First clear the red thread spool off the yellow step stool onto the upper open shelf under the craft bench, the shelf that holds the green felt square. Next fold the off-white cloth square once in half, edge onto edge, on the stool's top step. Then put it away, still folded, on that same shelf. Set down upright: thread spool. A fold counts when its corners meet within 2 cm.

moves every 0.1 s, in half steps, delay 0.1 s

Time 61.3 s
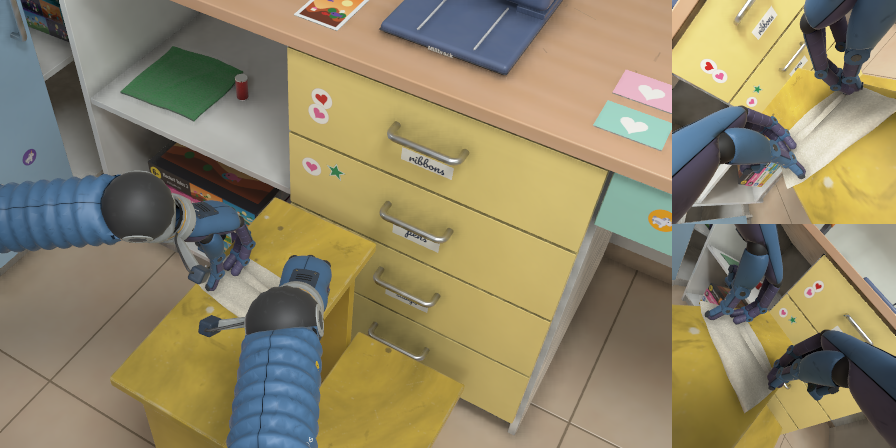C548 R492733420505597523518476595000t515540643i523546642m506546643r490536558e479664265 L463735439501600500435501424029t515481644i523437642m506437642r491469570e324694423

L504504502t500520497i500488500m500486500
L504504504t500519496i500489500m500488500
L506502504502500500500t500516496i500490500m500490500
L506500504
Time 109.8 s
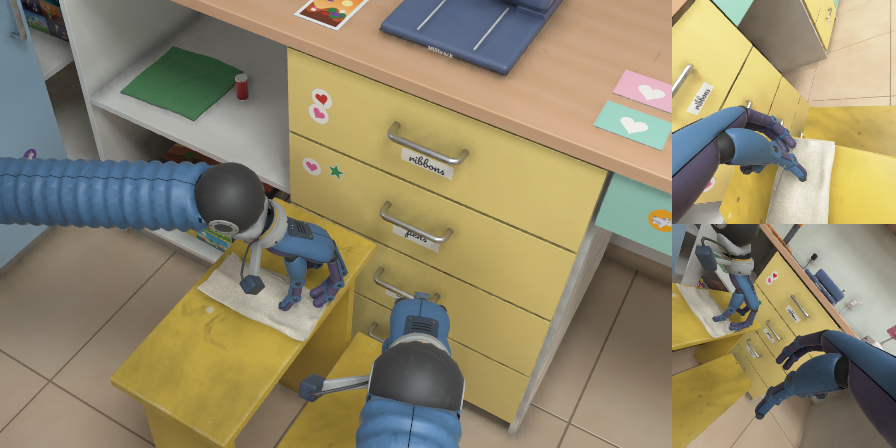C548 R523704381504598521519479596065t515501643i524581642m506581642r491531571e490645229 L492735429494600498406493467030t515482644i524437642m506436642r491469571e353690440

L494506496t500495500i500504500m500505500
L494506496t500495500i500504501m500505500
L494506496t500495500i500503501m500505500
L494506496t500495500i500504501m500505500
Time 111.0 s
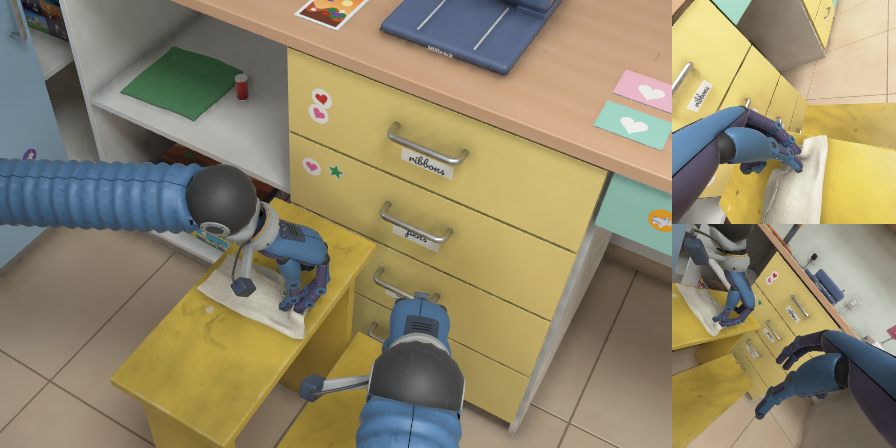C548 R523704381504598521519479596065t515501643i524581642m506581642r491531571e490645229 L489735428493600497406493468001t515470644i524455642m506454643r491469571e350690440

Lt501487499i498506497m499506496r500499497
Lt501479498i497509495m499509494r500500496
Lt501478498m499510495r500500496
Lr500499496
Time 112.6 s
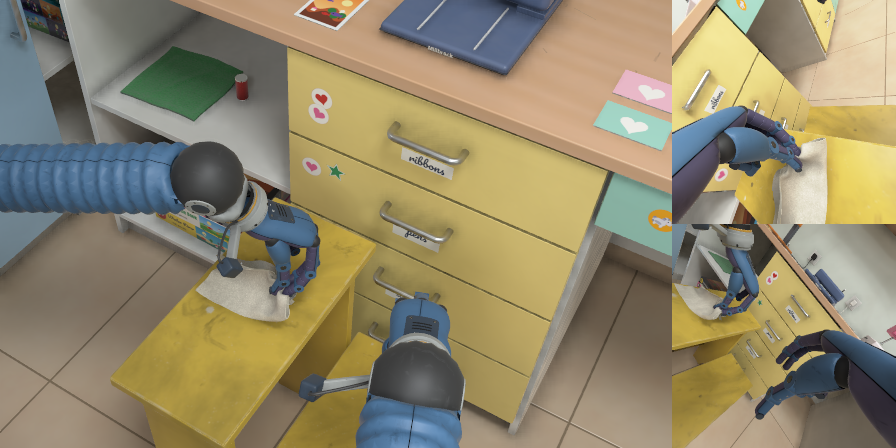C548 R523704381504598521519479596065t515501643i524581642m506581642r491531571e490645229 L486725427493600497406493468000t514469644i524456642m506456643r490464558e348688443

hold
hold
hold
L492480505
L485460511
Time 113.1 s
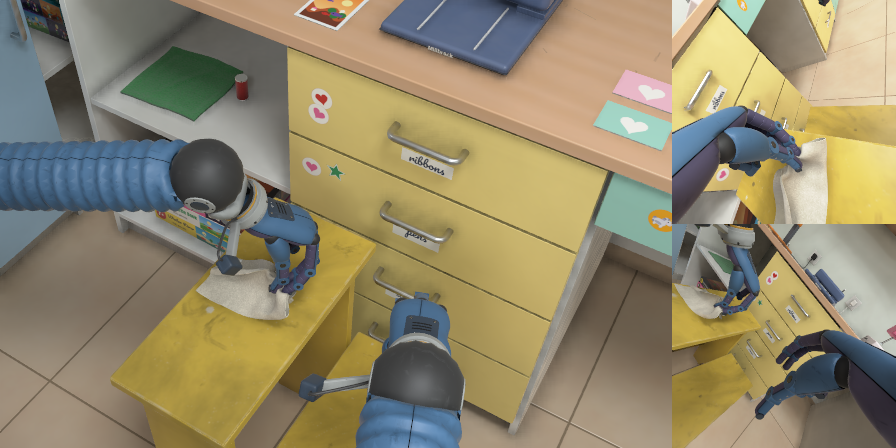C548 R523704381504598521519479596065t515501643i524581642m506581642r491531571e490645229 L486725428493600497406492468000t514469644i524456642m506456643r490464558e348688443

L481446515
L479444517
L478440524502496496500
L478438530505490492500
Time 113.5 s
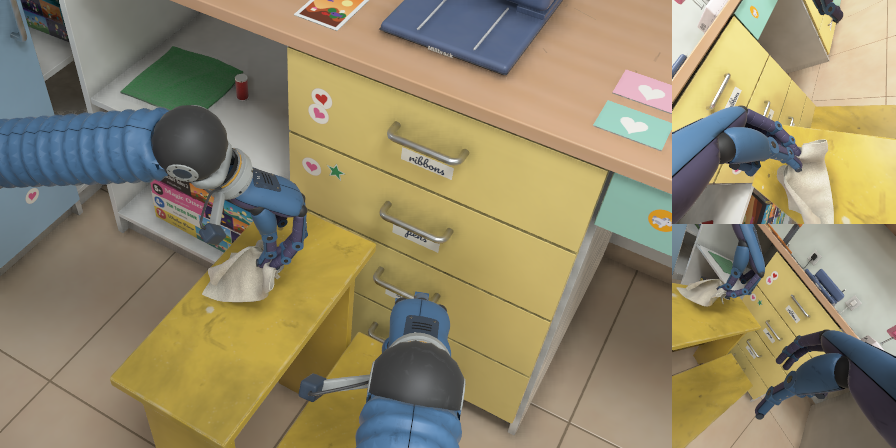C548 R523704381504598521519479596065t515501643i524581642m506581642r491531571e490645229 L481713432494600498406493467000t514469644i524456642m506456643r490464558e346686448

L476436536509484485500
L477436542511480481500
L477440548511478479500
L476446554513476479500
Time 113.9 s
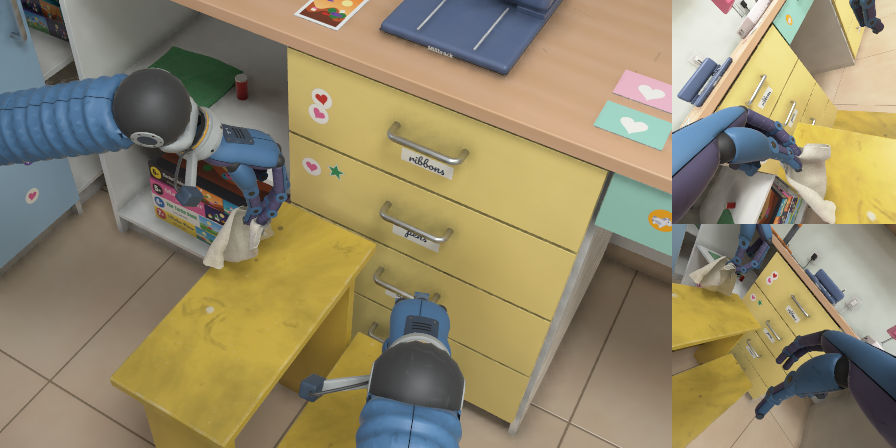C548 R523704381504598521519479596065t515501643i524581642m506581642r491531571e490645229 L476700440506600504411507456000t514469644i524456642m506456643r490464558e338684449

L472462562515476479500e439492492
L469478570517476479500e433492487
L467502578519476481500e430494477
L466524583519478485500
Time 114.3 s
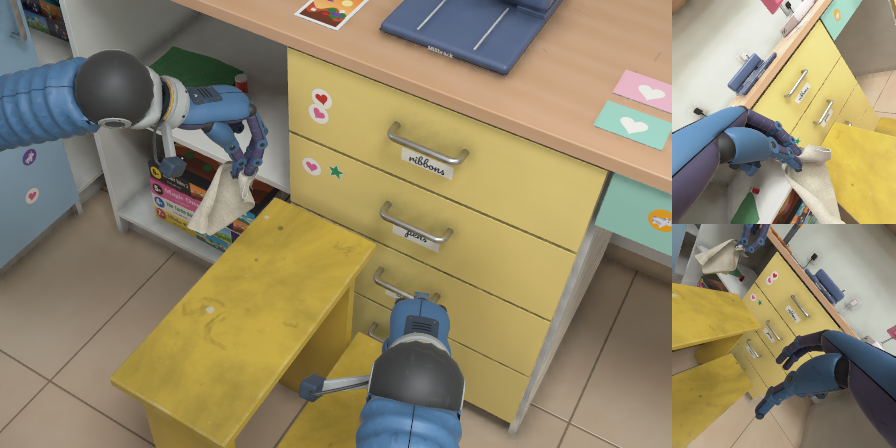C548 R523704381504598521519479596065t515501643i524581642m506581642r491531571e490645229 L471693455520597516422525443000t514469644i524456642m506456643r490464558e327683447

L468536584519478485500
L468542582519478485500
L468544582519478485500e454510449
L468544582519480487500
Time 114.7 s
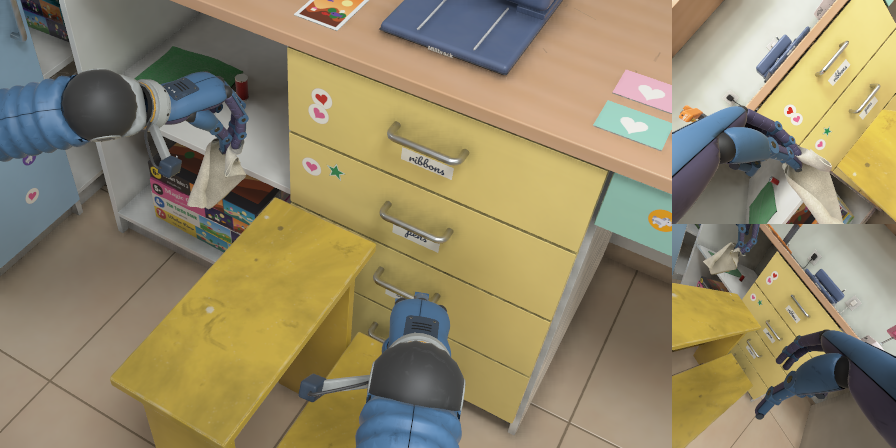C548 R523705381504598521519479596065t515501643i524581642m506581642r491531571e490645229 L464700474527591531436541435000t514469644i524456642m506456643r490464558e315684438

L470544582519480487500
L470546582519478485500e487524433
L470546582519478485500
L474544582517480485500
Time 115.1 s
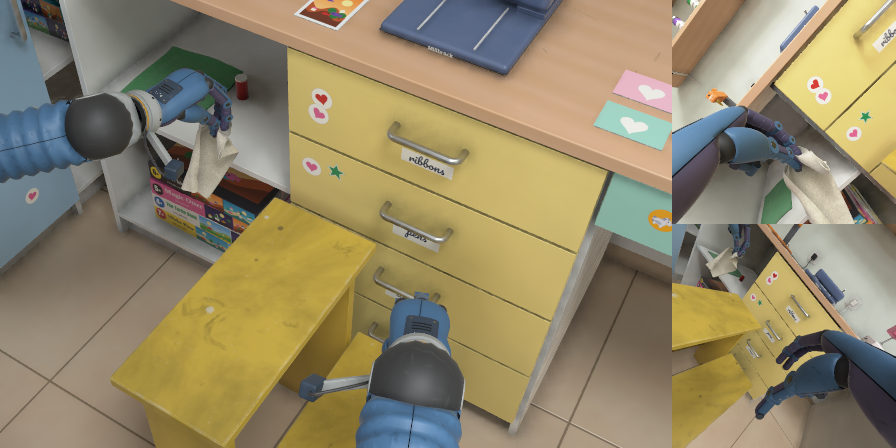C548 R523704381504598521519479596065t515501643i524581642m506581642r491531571e490645229 L458708491530584545449554433000t514469644i524456642m506455643r490464558e310687427

L483538579515484487500e525526450
L495532575513488491500e530518476
L505524572508496495500e529506510
L515518569504502498500e523494539
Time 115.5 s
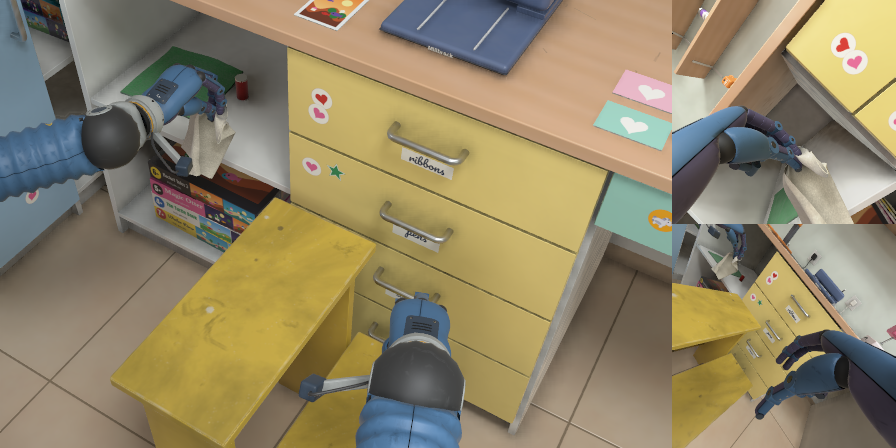C548 R523704381504598521519479596065t515501643i524581642m506581642r491531571e490645229 L454715509532576557462565434000t514469644i524456642m506455643r490464558e314692417

L521514571502506498500
L525516566500506500500
L526518560498506502500
L528524554496504502500
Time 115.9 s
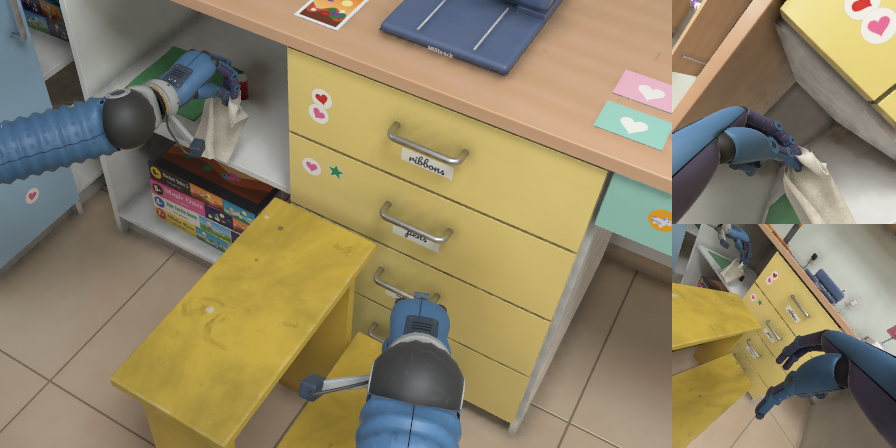C548 R523705381504598521519479596065t515501643i524581642m506581642r491531571e490645229 L459720525535575557461567436000t514469644i524456642m506455643r490464558e320691426

L527530548494502502500
L527536544494502504500e533488546
L527536542494504504500
L525538542494502504500
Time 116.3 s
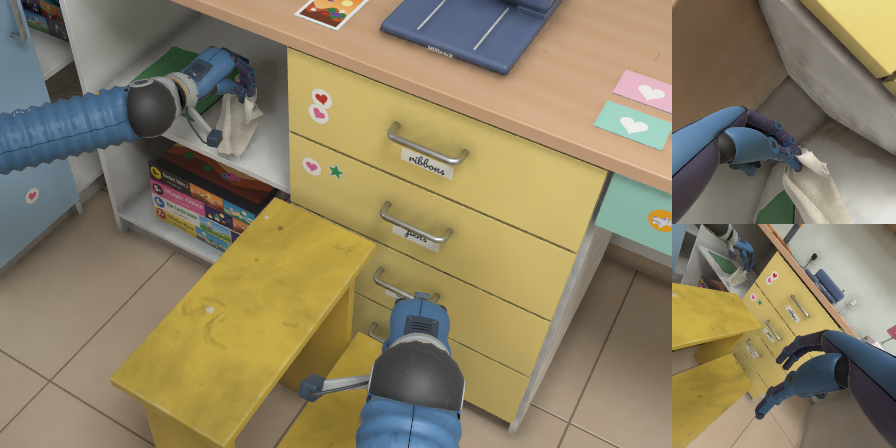C548 R523705381504598521519479596065t515501643i524581642m506581642r491531571e490645229 L464728536534577553458563435000t514469644i524456642m506455643r490464558e327689435

L525538542492502505500
L527536542492502505500
L527534542494502504500
L527536540494502504500
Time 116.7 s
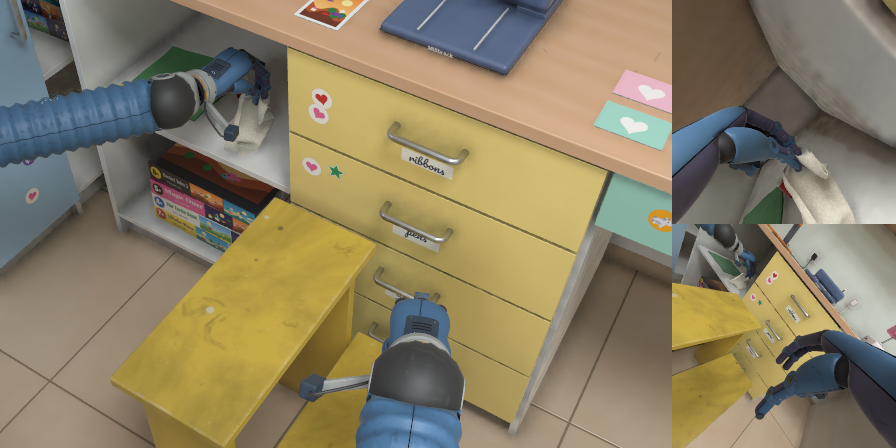C548 R523704381504598521519479596065t515501643i524581642m506581642r491531571e490645229 L470737545532581549455559433000t514469644i524456642m506455643r490464558e335687443

L525532540
L525528538496500502500
L525528536496500504500
L525524540496500504500e550482533
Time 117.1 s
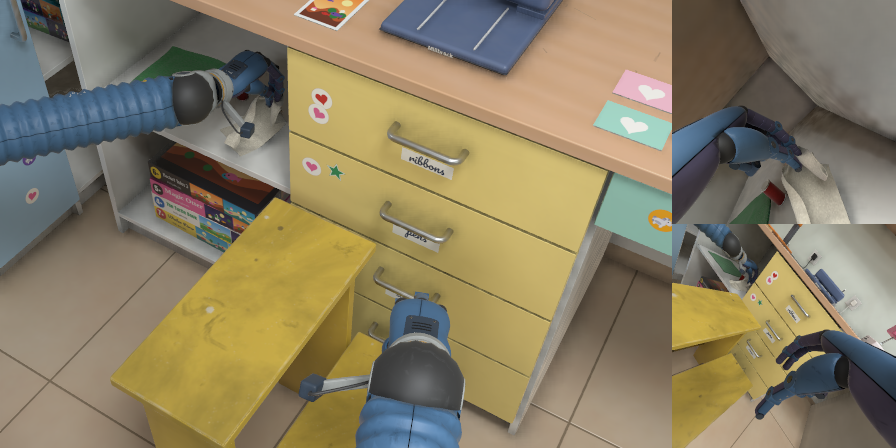C548 R523705381504598521519479596065t515501643i524581642m506581642r491531571e490645229 L475744553531583546453555431000t514469644i524456642m506455643r490464558e346686447

L525526540496500502500
L525526540496500502500
L525526538494500504500
L525524538
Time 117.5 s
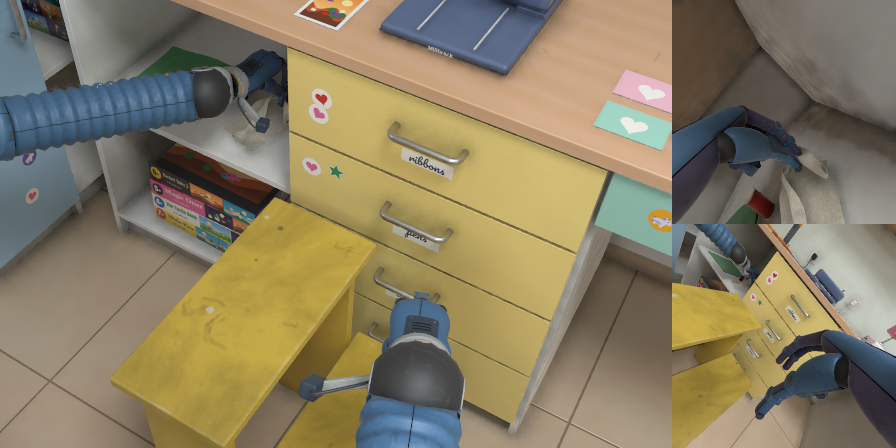C548 R523705381504598521519479596065t515501643i524581642m506581642r491531571e489645229 L480751562529585543452552429000t514469644i524456642m506455643r490464558e357683453

L522522533496500502500
L518518523
L509506515
hold
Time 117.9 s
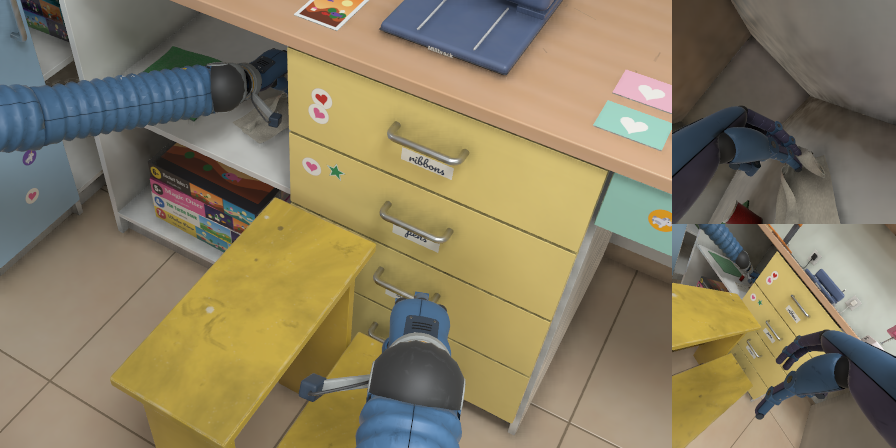C548 R523705382504598521519479596065t515501643i524581642m506581642r491531571e489645229 L484756569528587541451550428000t514469644i524456642m506455643r490464558e368680456

hold
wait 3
R502498500 L502496500
L502494500
Re505510508 Le497502512
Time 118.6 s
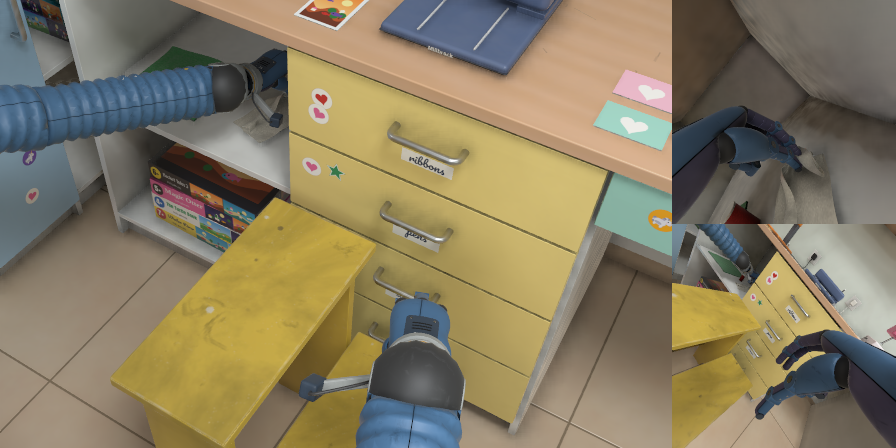C548 R523704382504598521519479596065t515501643i524581642m506581642r491531571e490645229 L484756569528587541451550428000t514469644i524456642m506455643r490464558e370679456

R502498498e506514506 Le491508515
Re506518506 Le489514515
Re508518505 Le489514515
Re511522507 L502494500e487518517
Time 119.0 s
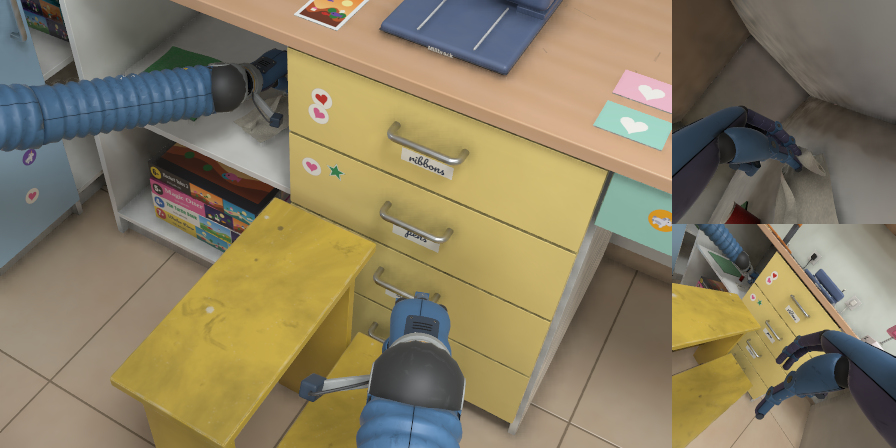C548 R523704381504598521519479596065t515501643i524581642m506581642r491531571e490647228 L485756569528587541451550428000t514469644i524456642m506455643r490464558e367681458

Re513524507 Le485522517
R504496500e513526507 Le483522519
R502496500e515528507 L500494500e481524521
R502496500e517532507 Le480526523
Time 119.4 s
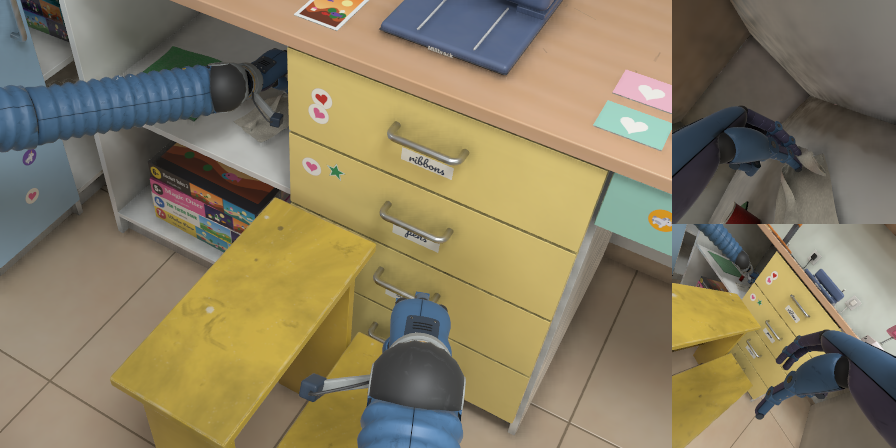C548 R523704381504598521519479596065t515501643i524581642m506581642r491531571e492652228 L484755569528587542451550428000t514469644i524456642m506455643r490464558e362686462

Re517534507 Le482528523
Re517534507 Le484526523
Re517532509 Le483526521
Re519532509 Le485526521
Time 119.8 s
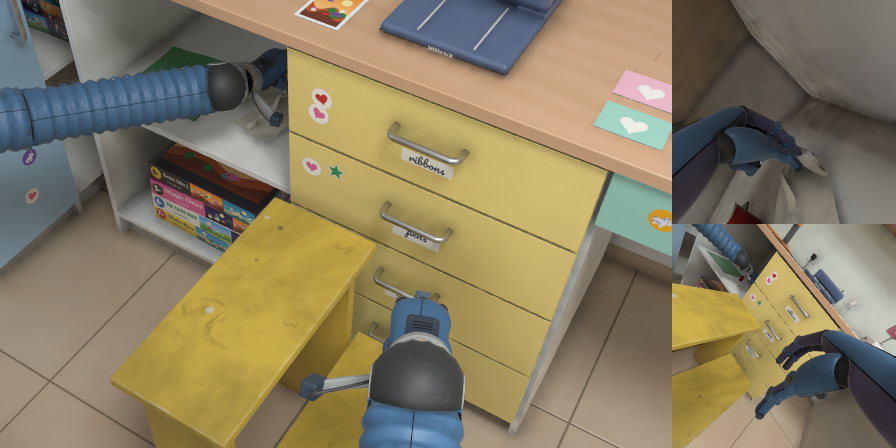C548 R523704381504598521519479596065t515501643i524581642m506581642r491531571e495659227 L484755569528587541452550428000t514469644i524456642m506455643r490464558e357691466

Re519534509 Le485526521
Re519534509 Le486526523
Re519536511 Le487526521
Re519536511 Le487526521
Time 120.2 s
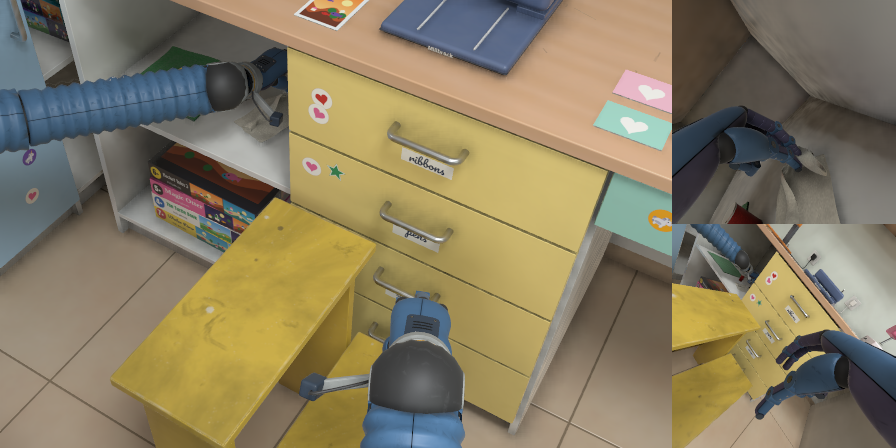C548 R523704381504598521519479596065t515501643i524581642m506581642r491531571e498666226 L484755569528587541451550428000t514469644i524456642m506455643r490464558e353697471

Re521534513 Le487526521
Re521536513 Le487526521
Re521536515 L500498500e489526521
R500500500e521536515 Le489524521
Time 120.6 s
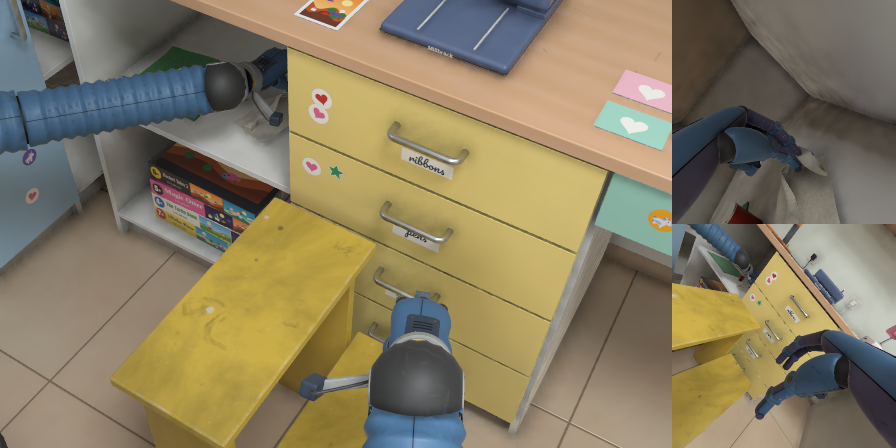C548 R523704381504598521519479596065t515501643i524581642m506581642r491531571e502673226 L484755569528587541452550428000t514469644i524456642m506455643r490464558e349702476

Re521534515 Le489522521
R502500498e519530515 L502498498e493520517
R502500498e517522513 Le497516512
Re513516513 L500498500e499512508
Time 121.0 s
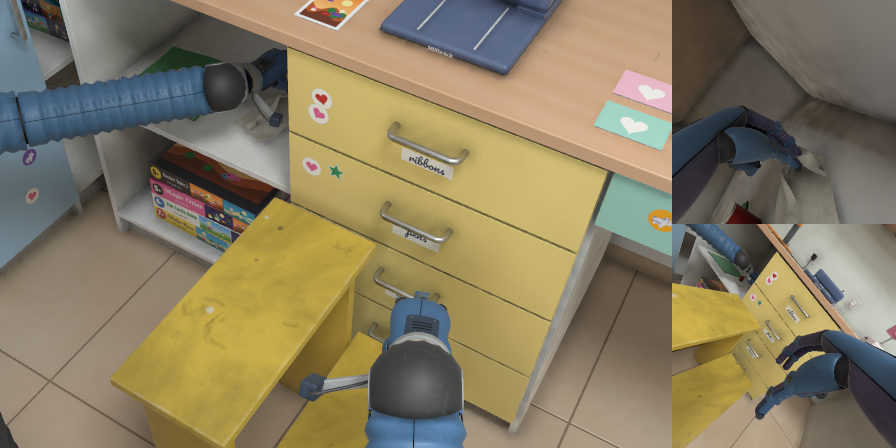C548 R523704381504598521519479596065t515501643i524581642m506581642r491531571e505680227 L485755569528587541451550428000t514469644i524456642m506455643r490464558e346707480

Re511514513 Le498510506
R500502500 L500502498
R500504500
hold
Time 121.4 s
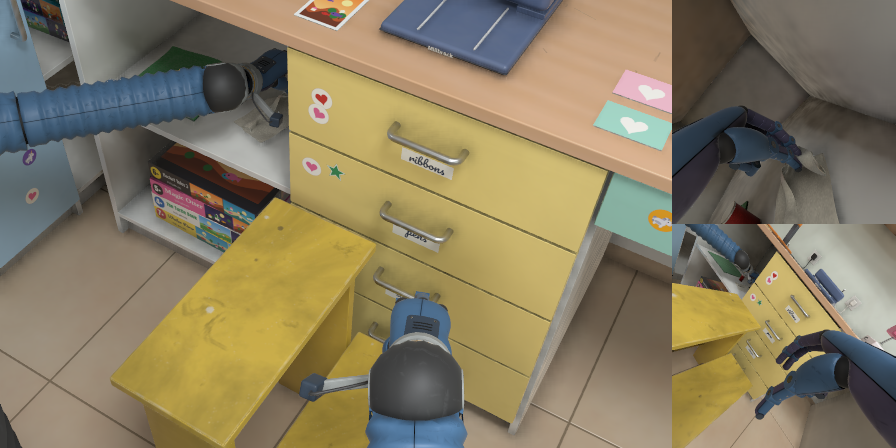C548 R523704382504598521519479596065t515501643i524581642m506581642r491531571e507683227 L484756569528587541452550428000t514469644i524456642m506455643r490464558e345709482

hold
L500500498
hold
hold
L500500500
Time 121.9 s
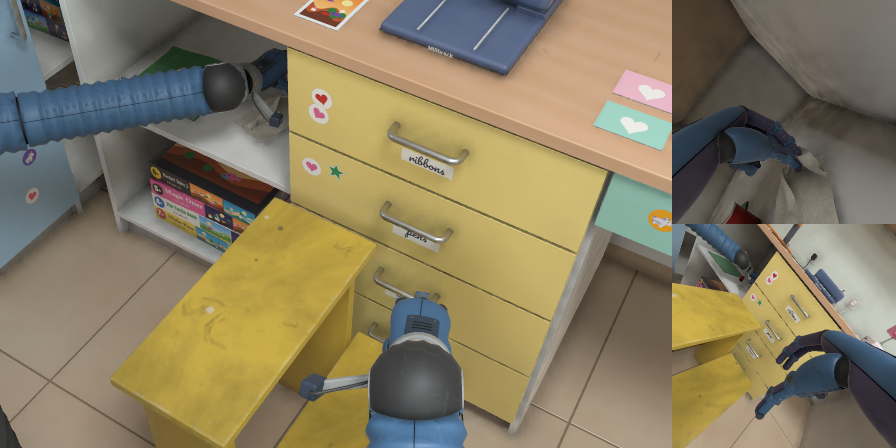C548 R523704382504598521519479596065t515501643i524581642m506581642r491531571e507683228 L484755569528587541452550428000t514469644i524456642m506455643r490464558e345709481

L498498502494496502500
L497494508484486507500
L495488512479478511500
L495490512475476514500
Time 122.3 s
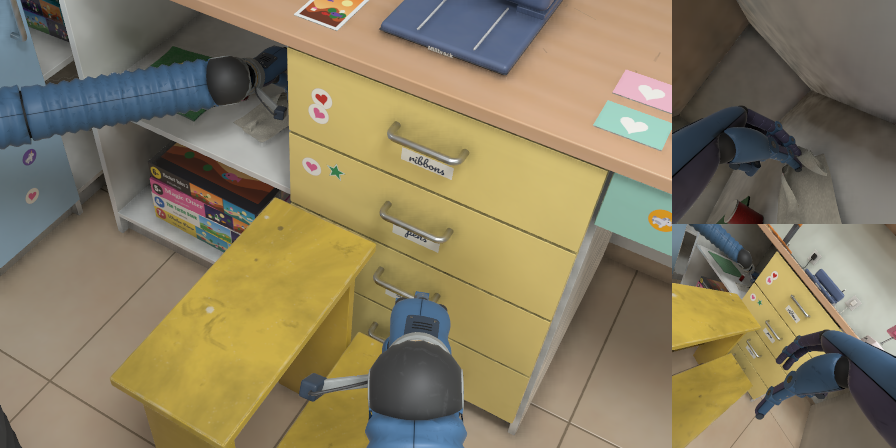C548 R523704382504598521519479596065t515501643i524581642m506581642r491531571e507683227 L484755570523590537455543422000t514469644i524456642m506455643r490464558e347707483

L493492513473476514500
L493494515473476514500
L495496510475476512500
L497498508478474507500
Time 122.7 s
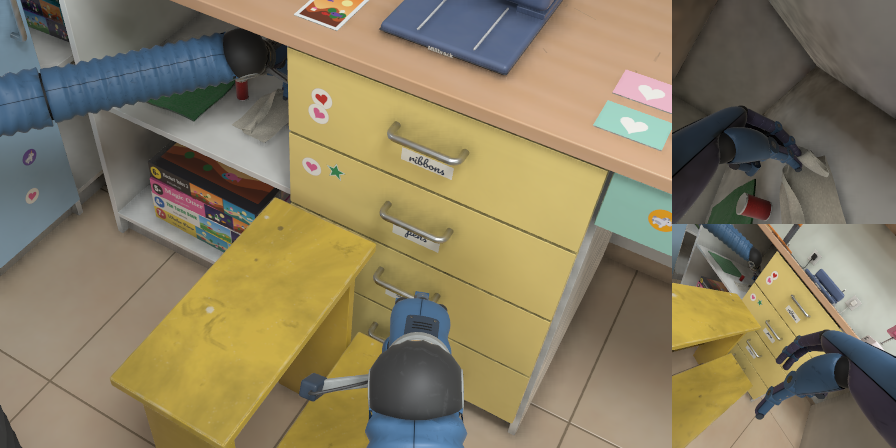C548 R523704382504598521519479596065t515501643i524581642m506581642r491531571e507683228 L481755572509597521467523408000t515469644i524456642m506455643r490464558e355704487

L497500508480472505500
L497502508482468503500
L496504506484466503500
L498508506484468503500e552508496
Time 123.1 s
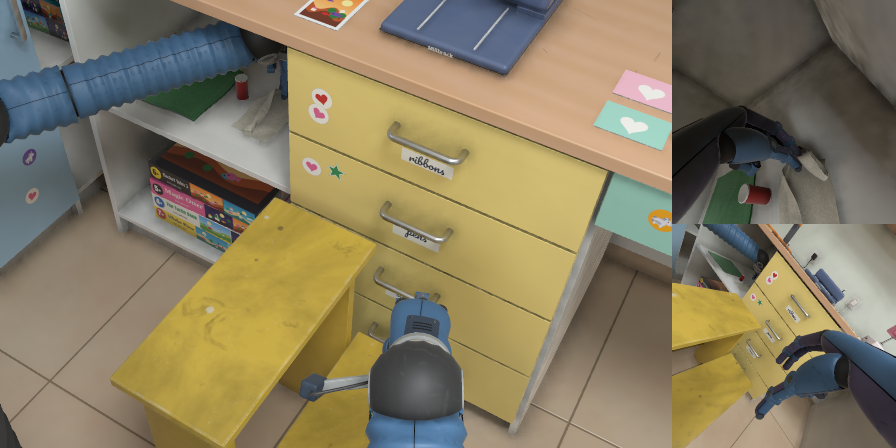C548 R523705382504598521519479596065t515501643i524581642m506581642r491531571e507683227 L480756573503600508488508401000t515468644i524456642m506455643r490464558e365705487

L498506506484468503500
L498508506484466503500
L498504504488472501500
L498502502494486500500
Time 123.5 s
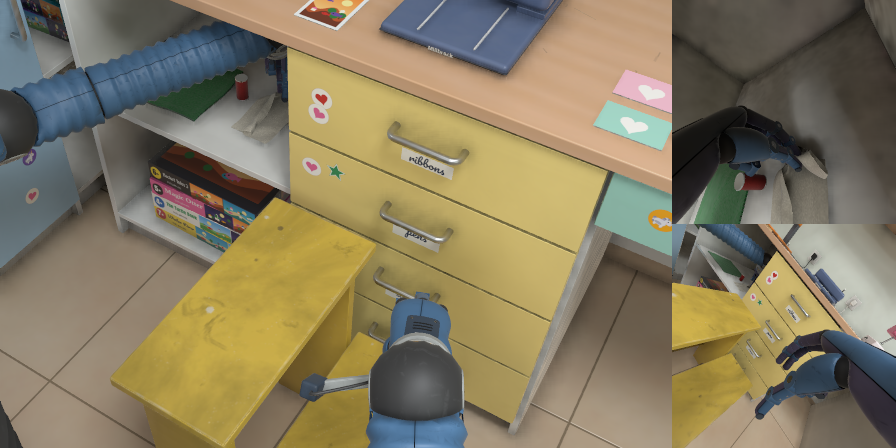C548 R523704382504598521519479596065t515501643i524581642m506581642r491531571e507684228 L480758574501600496512496401000t515468644i524456642m506455643r490464558e376706486

hold
hold
L500498498
hold
L500502498
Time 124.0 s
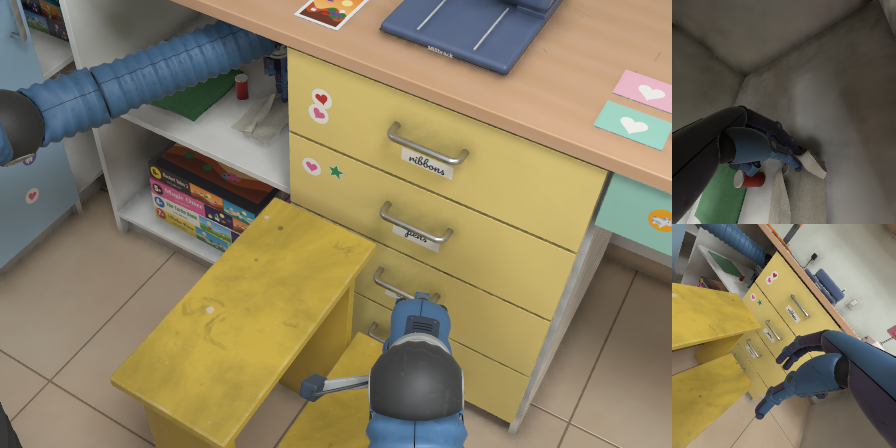C548 R523705382504598521519479596065t515501643i524581642m506581642r491531571e507684228 L479758574501600495515494401000t515468644i524456642m506455643r490464558e378706485

hold
hold
L500502498
L500504498
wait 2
L500504500498500500500t501482498i497506497m499507495r501501500
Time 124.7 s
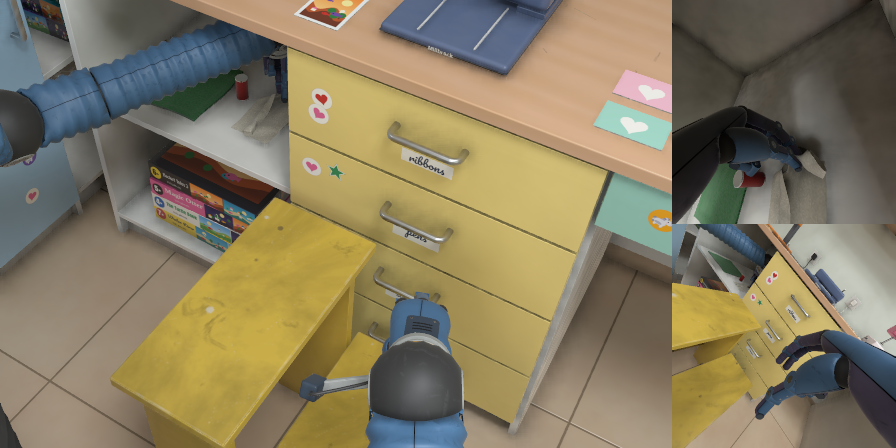C548 R523705382504598521519479596065t515501643i524581642m506581642r491531571e507684228 L479758574501600495515495401000t515468644i524456642m506455643r490464558e379707485

Lt501494500i499496499m500496497r501503504
L500504502498500500500t500510500i501483500m500483499r501504508
L498504504t501517501i501483500m500480500r500502507
L498504506t501518500i500482501m500482501r500501507
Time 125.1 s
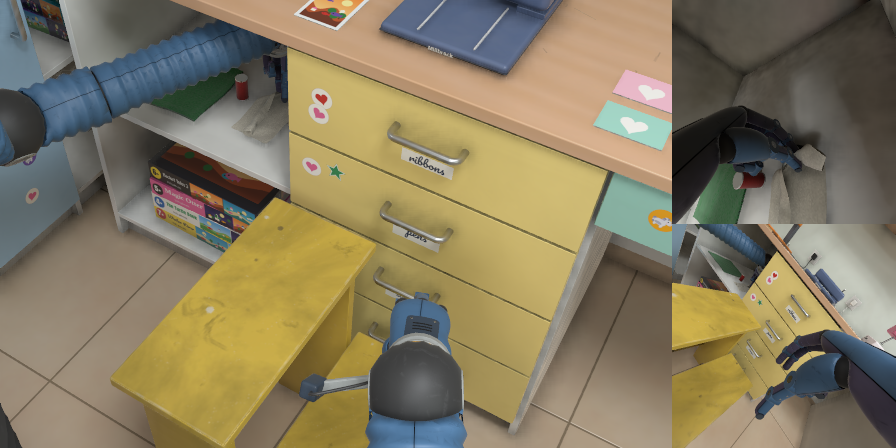C548 R523705382504598521519479596065t515501643i524581642m506581642r491531571e507684228 L479759575501600493516493401011t514471644i524445641m506445641r491468564e379706485

L498502504t501515500m500492501r500501505
L500502502t500510499r500501504
L498502504i500495501
L498502504t500502500i500497501
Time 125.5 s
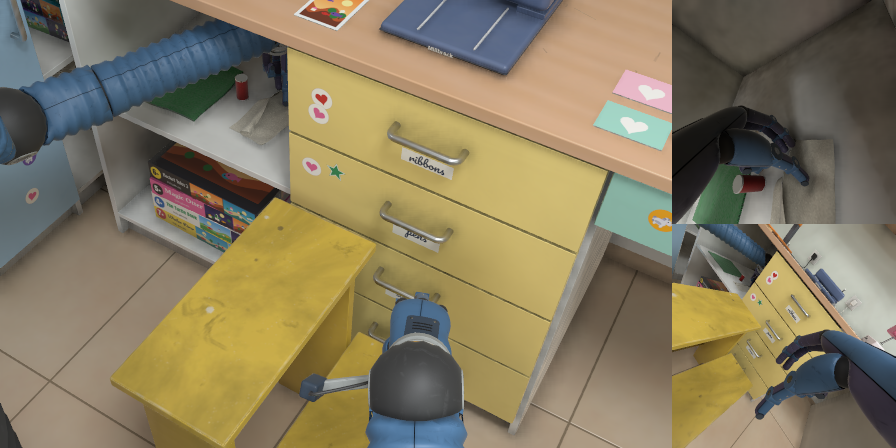C548 R523705382504598521519479596065t515501643i524581642m506581642r491531571e507684228 L479759576501600493515493401040t515489644i523435641m506433642r491469570e380706485

L498502504t500491501i500501500m500503499r500500498
L498502504t500483501i500505499m500506498r500500496
L498502504t501478501i500506498m500507497
Lt501483501i500506499m500506498r500500496
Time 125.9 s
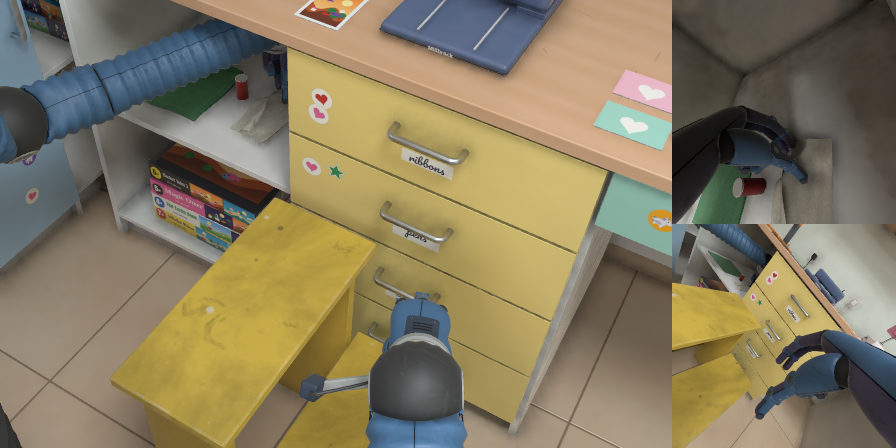C548 R523705382504598521519479596065t515501643i524581642m506581642r491531571e507684228 L479759577501600493515493401033t515485644i523437641m506436641r491469568e380705486

Lt501490500i500504500m500504500r500499496
Lt500497500i500502501m500502501
Lt500499500i500501501m500501502r500499497
L500498498i500501501m500501501r500499497
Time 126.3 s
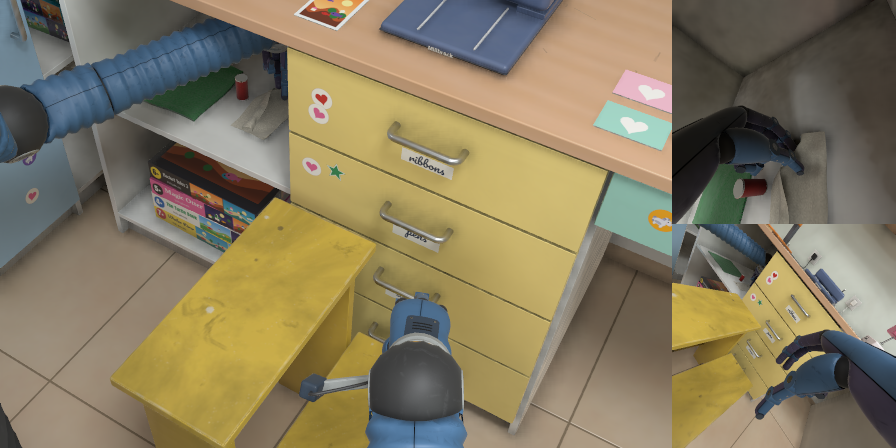C548 R523705382504598521519479596065t515501643i524581642m506581642r491531571e507684228 L479758578501600493515493401016t515474645i523443640m506443640r491468563e380705486

L500490498t501500500m500501501r500498498
L500480498t500501500r500499501
L500474498i500500501r500501503
L500480498t500503500i501496501m500497501r500503509
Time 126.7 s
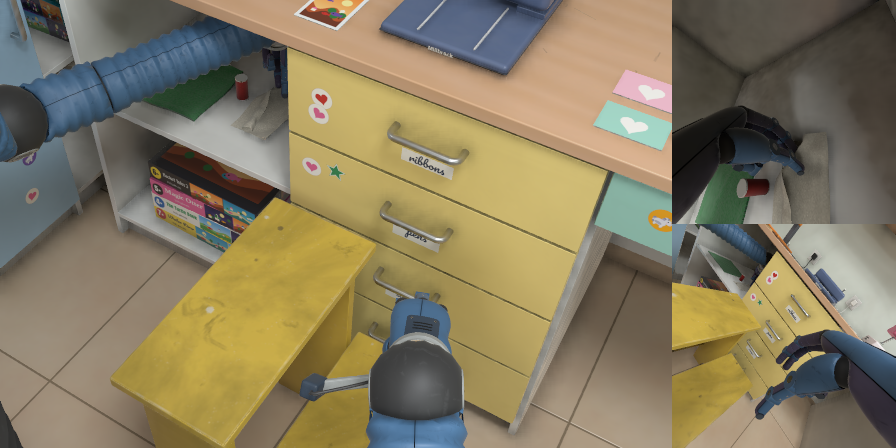C548 R523705382504598521519479596065t515501643i524581642m506581642r491531571e507684228 L479756577501600493515493401015t515474645i523444641m506444641r491466562e380705486

L500490500t500506500i501493501m500493501r500502508
Lt500509499i500490500m500490500
Lt500508500i500492500m500492500
Lt500505500
